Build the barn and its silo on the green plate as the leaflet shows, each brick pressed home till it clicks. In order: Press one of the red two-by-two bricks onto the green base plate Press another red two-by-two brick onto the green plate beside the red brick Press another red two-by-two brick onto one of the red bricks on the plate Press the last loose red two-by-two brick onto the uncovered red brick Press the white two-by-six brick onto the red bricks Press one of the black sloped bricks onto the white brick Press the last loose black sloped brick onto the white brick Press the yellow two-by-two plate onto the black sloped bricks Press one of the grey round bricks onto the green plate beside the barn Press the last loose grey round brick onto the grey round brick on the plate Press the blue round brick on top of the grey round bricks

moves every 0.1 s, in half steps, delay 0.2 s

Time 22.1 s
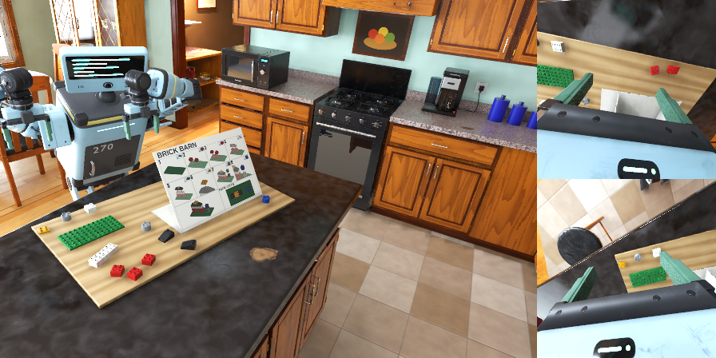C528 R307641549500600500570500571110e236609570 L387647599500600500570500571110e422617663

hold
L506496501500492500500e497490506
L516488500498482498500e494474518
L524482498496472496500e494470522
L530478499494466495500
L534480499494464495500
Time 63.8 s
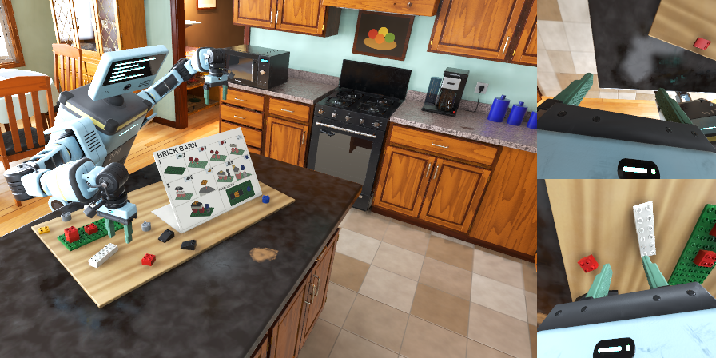C528 R400690489499600501405499532053e325652505 L445639706500600500438500422110e398615758

R570520479498484500500e577490519
R546522486498490500500e551496517
R521516492
hold
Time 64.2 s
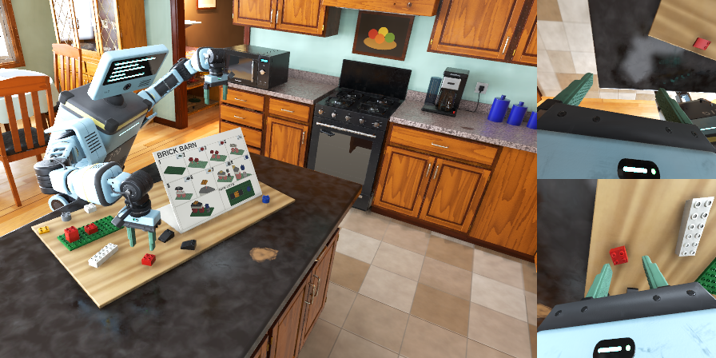C528 R418693484499600500402499519053e345648509 L446639706500600500438500422110e398615759

hold
hold
hold
R500514498
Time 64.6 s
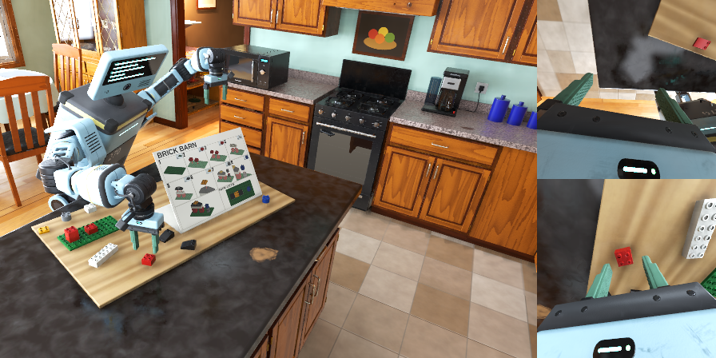C528 R419694483499600500402500518053e348648510 L445639706500600500438500422110e398615759

R502530498
R504538500
R504538500
R504530500500500498500
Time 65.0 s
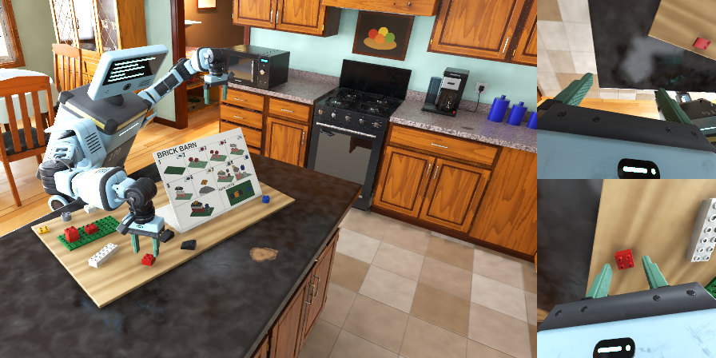C528 R419699483499600500402500518053e348649510 L445639706500600500438500422110e398615759

R502522500e500498498
R500512500e500494500
hold
hold
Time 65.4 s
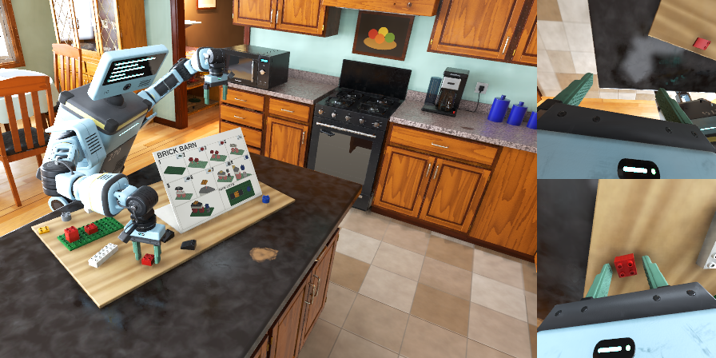C528 R420705483500600500402500518053e348650510 L445639706500600500438500422110e398615759

R500500500500500500460
R500500500500500500460
R500500500500500500460
R500500500500500500466
hold
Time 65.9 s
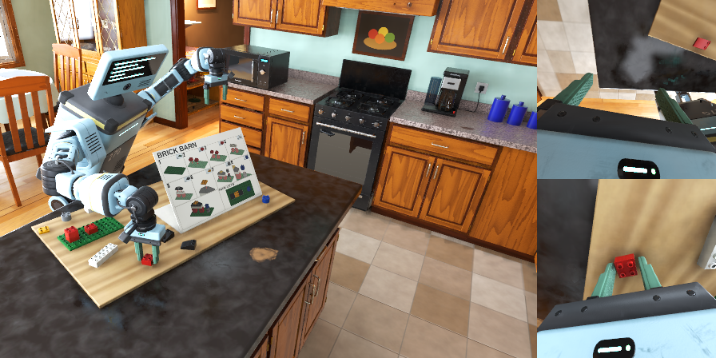C528 R420705483500600500402500518034e348650510 L446639706500600500438500422110e398615759

hold
R489476507500502500500
R476452518500506500500
R450450535500514500500
R423462549500522500500
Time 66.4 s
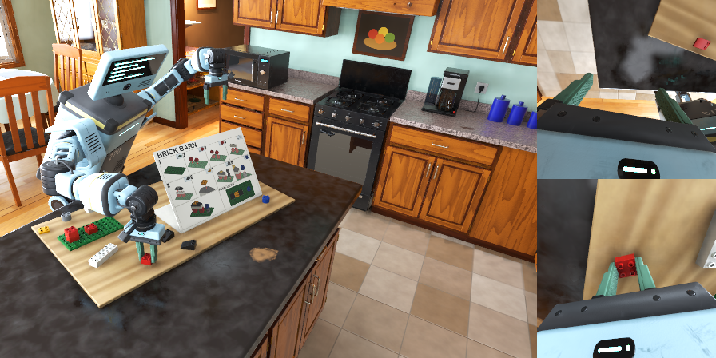C528 R419703484500600500402500519030e346649510 L446639706499600500438500422110e398615759

R407474553502524500500
R403482551502524502500
R403488549502526502500
R401490547502526502500
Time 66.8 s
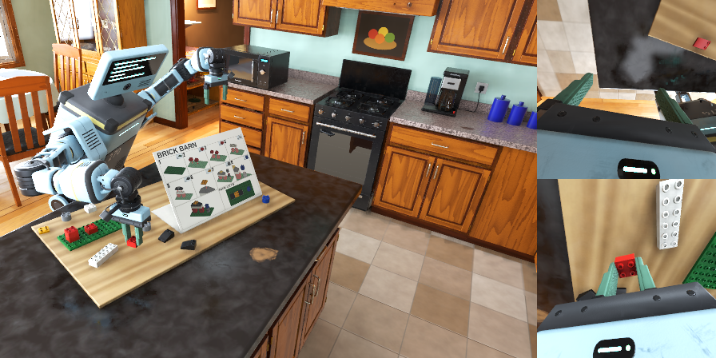C528 R405694493501600499405501532030e329649506 L445639706499600500438500422110e398615759

R399492549502524502500
R401496551502524500500
R404504555502526500500e420542516
R412512554502524502500
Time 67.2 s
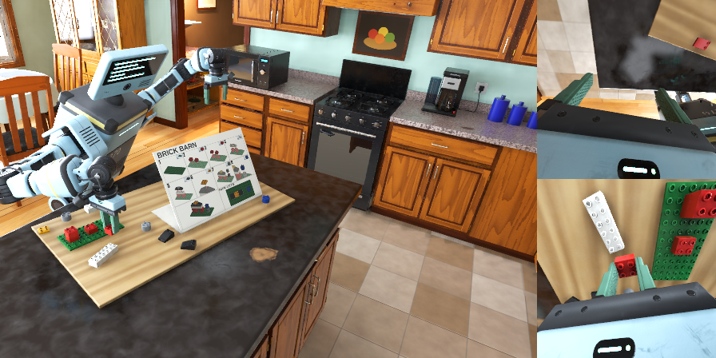C528 R383691504501600499413501549030e309658506 L446639706499600500438500422110e398615759

R432522544502518502500
R455526530502512502500
R478520516502506502500
R493508505
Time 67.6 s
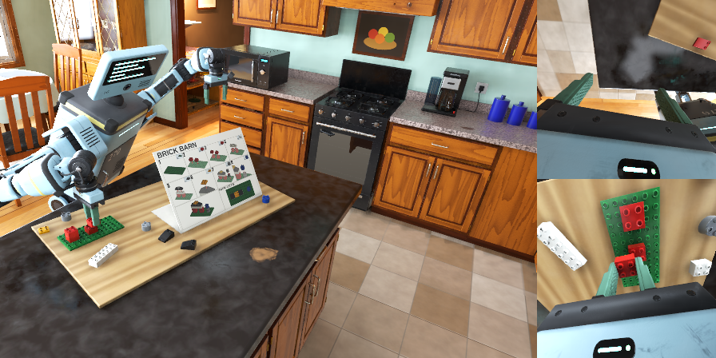C528 R365694515501600499423501563030e293667510 L445639706500600500438500422110e398615758

hold
hold
hold
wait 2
R498502500
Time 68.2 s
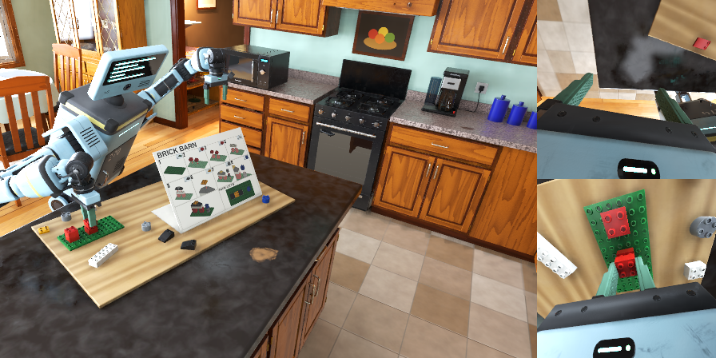C528 R362696517500600500424500565030e290668511 L445639706500600500438500422110e398615758

hold
R498502500
hold
hold
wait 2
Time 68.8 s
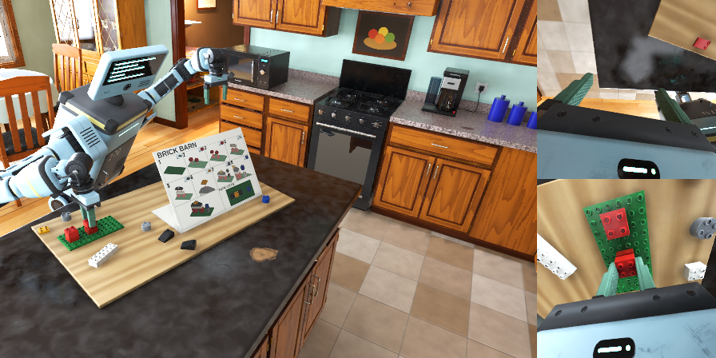C528 R362697517500600500424500565030e290669512 L445639706500600500438500422110e398615758

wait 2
R500508500
R498514500
R498514500
R498518500
R498518500
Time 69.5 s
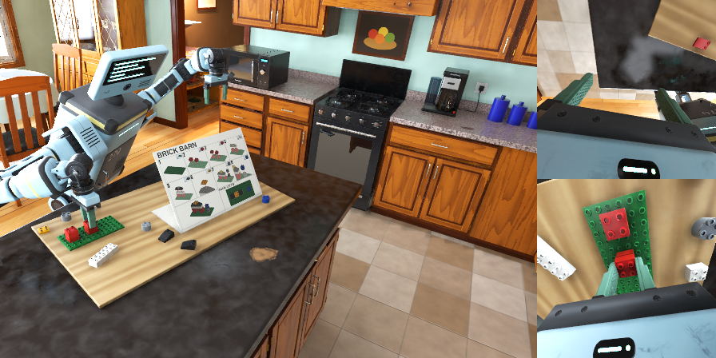C528 R362698517500600499424501565030e289669512 L445639706500600500438500422110e398615758

R498516500
hold
hold
R498510500
R498502500
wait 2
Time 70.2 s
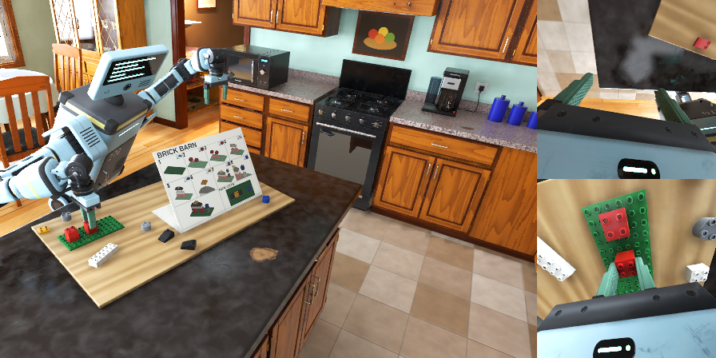C528 R362698517501600499424501565030e289669512 L446640706499600500438500422110e398615758

hold
R500502500500500500523
hold
R500500500
hold
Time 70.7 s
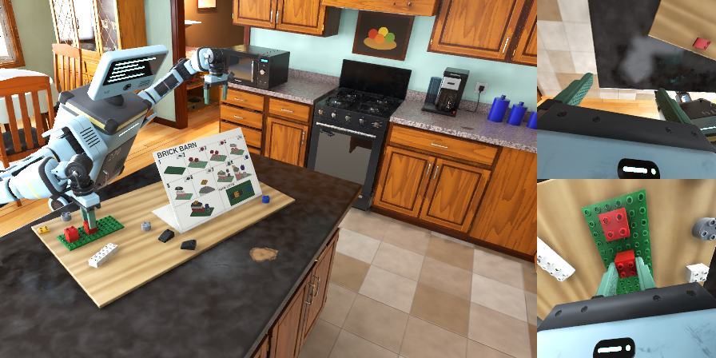C528 R361698517500600500424501565039e289669512 L445639706500600500438500422110e398615758

R500496498
R505476492500498500500
R514456481500494500500
R530456459500486500500
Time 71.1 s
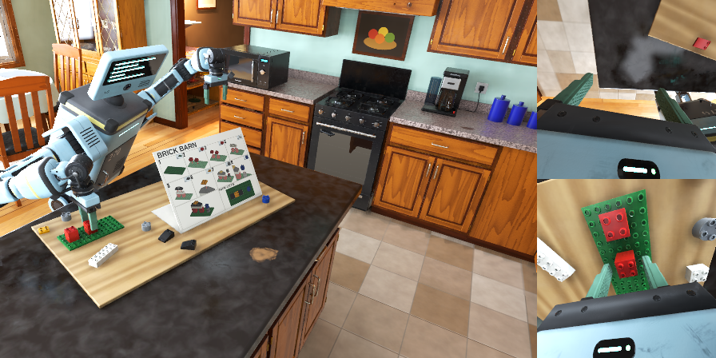C528 R361698516500600500424501565053e289669512 L445639706500600500438500422110e398615758

R546468436500476500500
R556484423500472500500
R560496419500474500500
R560506421500474500500
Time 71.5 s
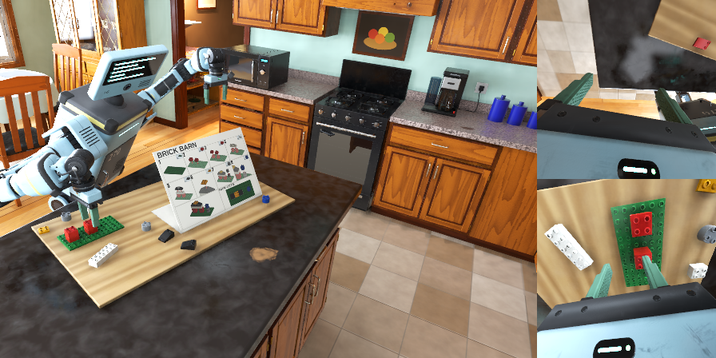C528 R368690508500600500418500557053e296665509 L445639706500600500438500422110e398615758

R557512425498474500500
R544522444498480500500
R526530464498488500500
R512522481498494500500
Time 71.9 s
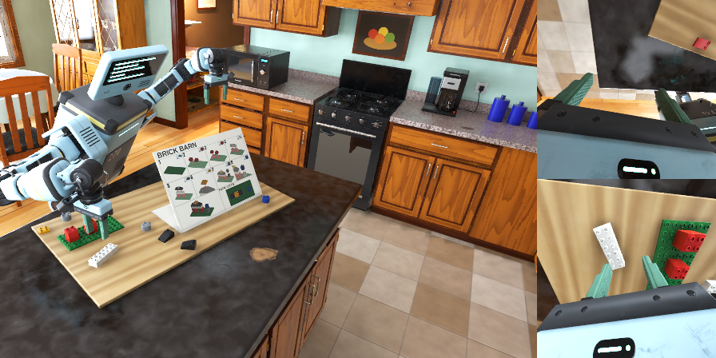C528 R380690491500600501408500539053e308658506 L446639706500600500438500422110e398615758

hold
hold
hold
hold
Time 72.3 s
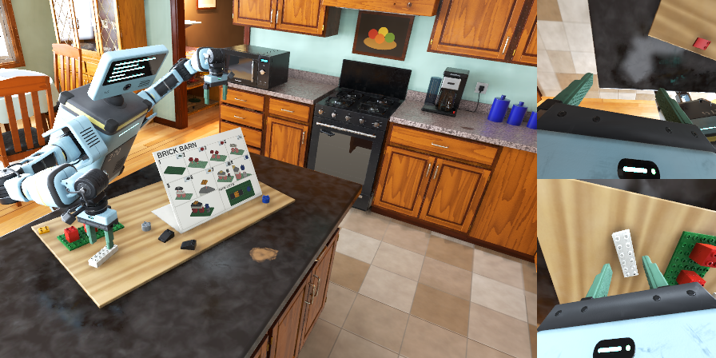C528 R384694486500600500406499533053e312657505 L445639706500600500438500422110e398615758

R500514500
R500530498
R500540498
R500542500
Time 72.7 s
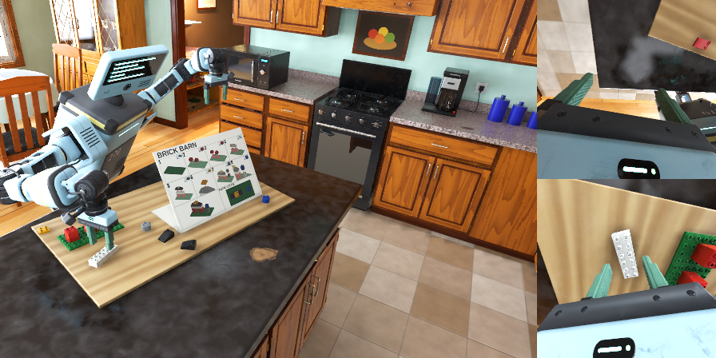C528 R384696486500600500406500534053e311657506 L445639706500600500438500422110e398615758

R500534500
R500522500
R500512500
hold
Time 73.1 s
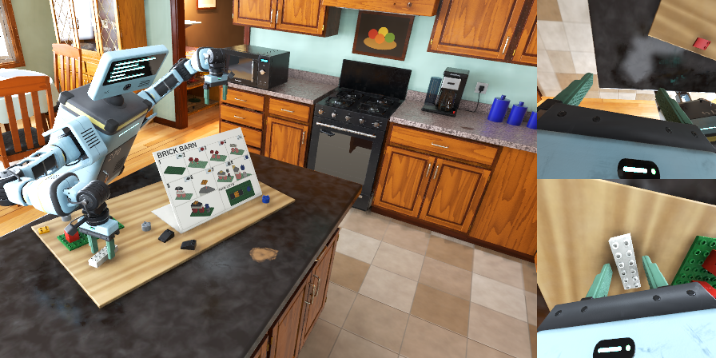C528 R384704486500600500406500534053e310658506 L446639706500600500438500422110e398615758

hold
R500500500500500498460
R500500500500500498460
R500500500500500500460
R500500500500500500465
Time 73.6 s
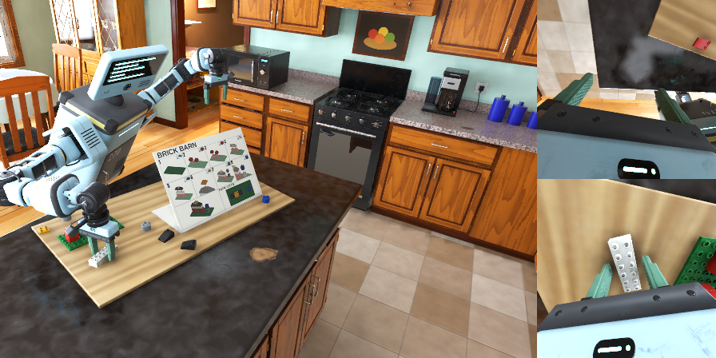C528 R384705486500600500406500534050e310658506 L446639706500600500438500422110e398615758

hold
hold
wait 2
R491476505500502500500
R481454514500506500500
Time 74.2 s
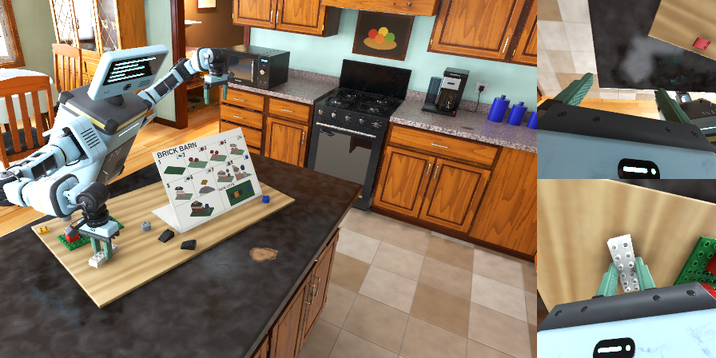C528 R384705486501600500406501534030e310659506 L445639706500600500438500422110e398615758

R463444535500516500500
R445446553500524502500e455516506
R432454562500526502500e447518511
R427466565502526502500e448526515
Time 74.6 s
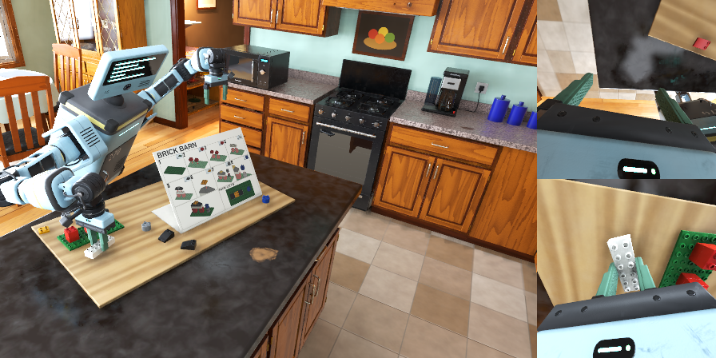C528 R380697490501600500408501539030e306660506 L446639706500600500438500422110e398615758

R425478567502528500500e446532519
R430490564502526500500e440522522
R445510549502520502500e446508521
R467522531502514502500e460500516
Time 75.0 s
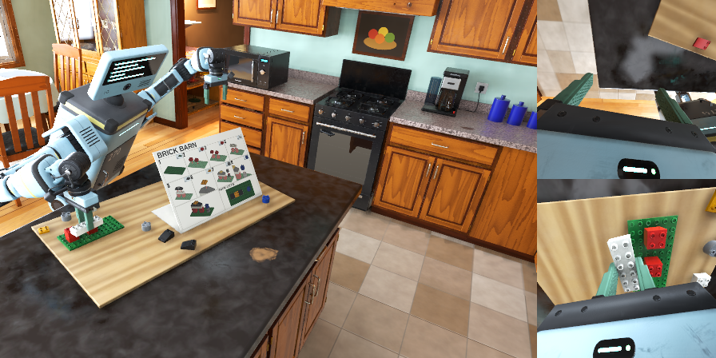C528 R364689503501600499418501557030e294666510 L445639706500600500438500422110e398615759

R487518515e481498508
hold
R500502500
hold
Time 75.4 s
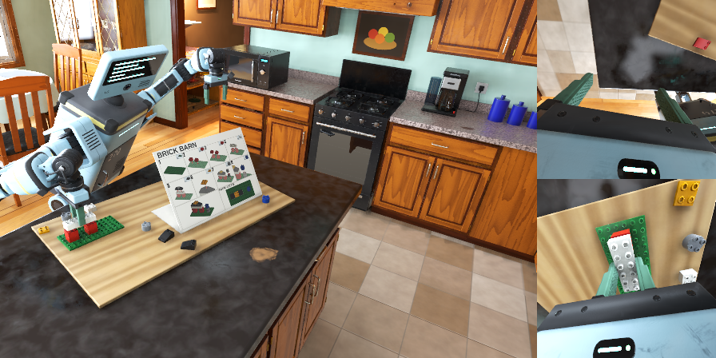C528 R356692511500600499425500566030e285667513 L445639706500600500438500422110e398615758

hold
hold
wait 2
Re492486501
Re492476501
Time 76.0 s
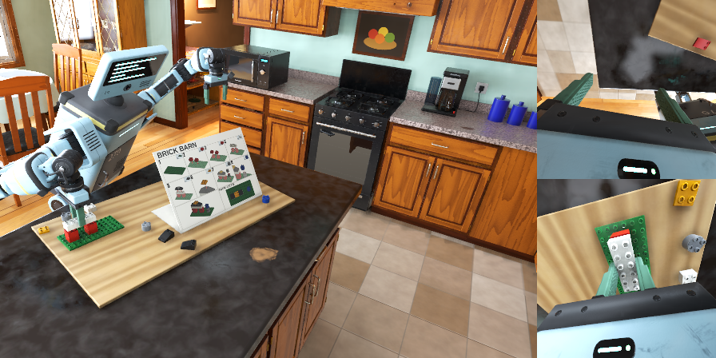C528 R356692511500600500425500566030e285667513 L446639706500600500438500422110e398615758

Re492478501
Re492480503 Le500498500
hold
hold
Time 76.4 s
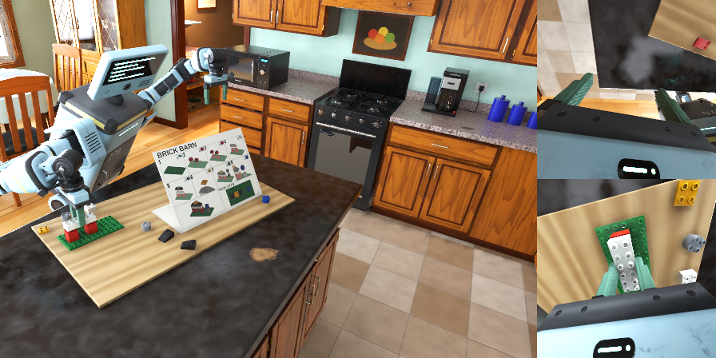C528 R356692511500600500425500566030e284663514 L445639706499600500438500422110e398615759

hold
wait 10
R500502498500502500500
R500504498
hold
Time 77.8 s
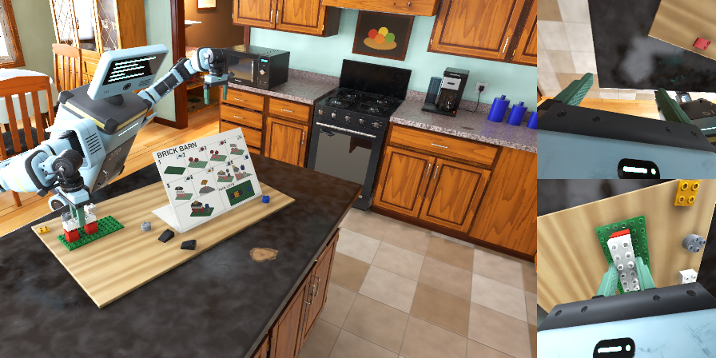C528 R356692511500600500425500566030e283662514 L446639706500600500438500422110e398614759

hold
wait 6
R498498500500498500500
hold
hold
